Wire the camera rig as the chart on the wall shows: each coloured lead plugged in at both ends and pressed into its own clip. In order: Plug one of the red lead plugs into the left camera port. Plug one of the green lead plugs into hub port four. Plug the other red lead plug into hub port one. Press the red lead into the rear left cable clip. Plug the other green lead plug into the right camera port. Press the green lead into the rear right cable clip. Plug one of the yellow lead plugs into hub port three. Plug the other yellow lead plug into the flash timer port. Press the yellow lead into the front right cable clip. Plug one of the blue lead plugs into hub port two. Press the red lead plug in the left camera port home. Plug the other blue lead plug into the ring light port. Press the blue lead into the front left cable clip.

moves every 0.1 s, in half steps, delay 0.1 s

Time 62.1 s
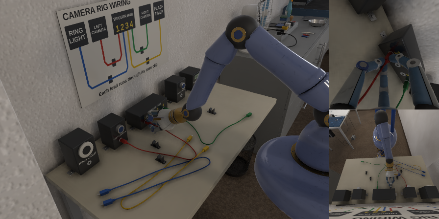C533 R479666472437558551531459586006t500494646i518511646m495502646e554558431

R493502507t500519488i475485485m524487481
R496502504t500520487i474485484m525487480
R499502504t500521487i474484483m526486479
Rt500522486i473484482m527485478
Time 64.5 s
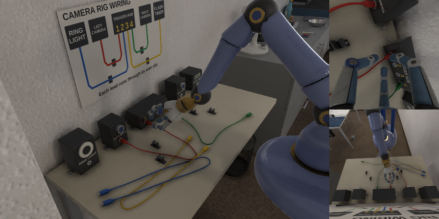C533 R485657465430567526498462592031t500477647i520512647m479512646e568548436

R510486482497434477500
R505486483500434477500
R503486486501434479500
R501488487501434482500
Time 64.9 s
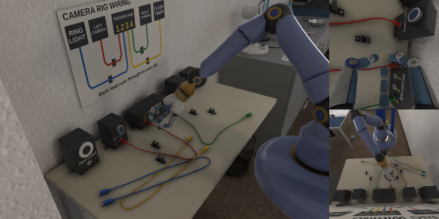C533 R486655460438578494451467581031t500477647i520512647m480512646e589556456

R500494483504434482500
R500496477507434482500
R497498475510434482500
R497500475511434483500
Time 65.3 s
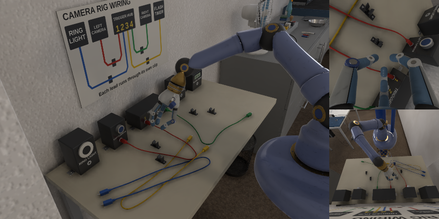C533 R487653455458587473416474547031t500477647i520512647m479512646e592573467

R498502473514434483500
R500502475517434486500
R500502475520436488500
R500504472520436491500
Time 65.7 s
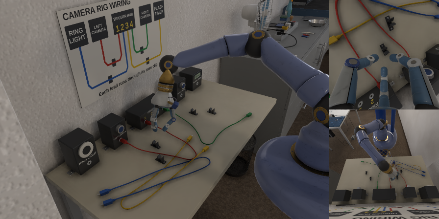C533 R488654450482593469402481500031t500477647i520512647m479512646e580578464

R500504472521436493500e450504474
R500504472523436494500e459500474
R502504469523436497500e467494476
R502504466523436500500
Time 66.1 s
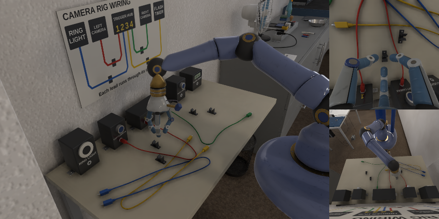C533 R488655444498598479412488453031t500477647i520512647m480512646e569579459

R504506467521436504500
R502508466520436505500
R505510463520438508500
R504512459516452507500e496490493
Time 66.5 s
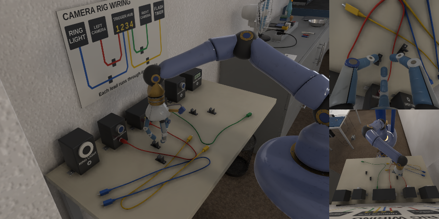C533 R489657437501600495444496417031t500477647i520512647m479512646e565575455

R505514458509472506500
R503512472503486503500
R503506489
hold
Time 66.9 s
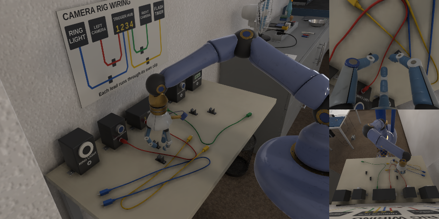C533 R490659430498600501461500408031t500477647i520512647m480512646e564574453

hold
hold
R500514494500496500500t500503500i497498500m503498500
R503530489500494500500t500505498i493496497m506497497
R503538489500492500500t500502500i498499500m501499500
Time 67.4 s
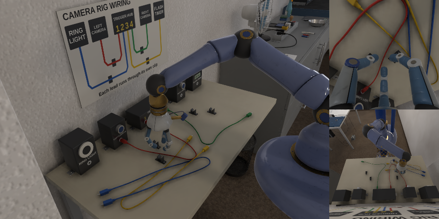C533 R490660430498600500462500407030t500477647i520511647m480511646e564574453

R501538493500494500500t500503499i495498498m504498498
R500534497t500508497i490494495m510494496
R501526499t500501500i499500500m500500501
R500514500t500504499i495497499m505498499
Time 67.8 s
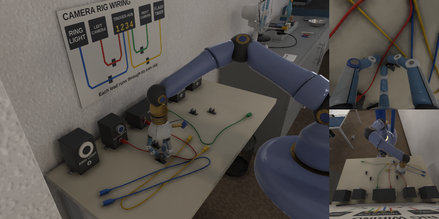C533 R490669428499600500466500406017t500482645i513508644m485508644e562578453

R500504500t500495502i507504503m494503503
Rt500494503m495503503
Rt500493503i506503502
Rt500497503i501500502m498502503
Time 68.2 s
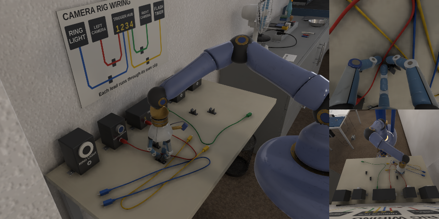C533 R490670428498600500466500406015t500484645i513508645m487507644e562578453

Rt500501502i499499502m501500502
Rt500502501i498499501m502500501
Rt500504501i497498501m504499501
Rt500505500i496497500m504498500
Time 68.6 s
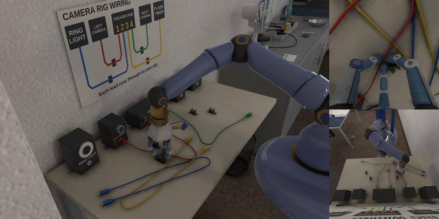C533 R490669428498600500466500406015t500484647i514508647m487507646e562578453

Rt500505500i496498500m504498500
Rt500505500i496497500m505498500
R499502501t500505500i496498500m504498500
R499496501t500505500i495497500m505497500
